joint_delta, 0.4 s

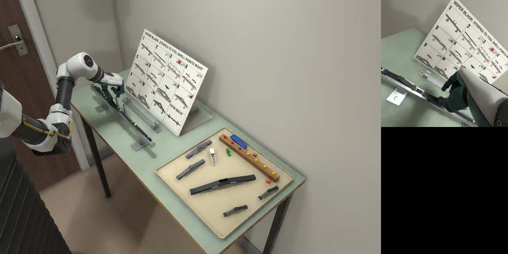R joints 25 6 78 -24 -82 55, 538 -360 113, 0 1 -100, 53 -85 -1, 6, tips 15 32 124, 15 62 126, 6 43 74, -10 40 66, -21 39 59. Torso joints 451. Base. Camera -538 -566 916, 73 -7 -68, -10 -99 0

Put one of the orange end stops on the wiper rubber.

R491561590559388522501t501500500i500500500m500500500r500500500l500500500 B500500500
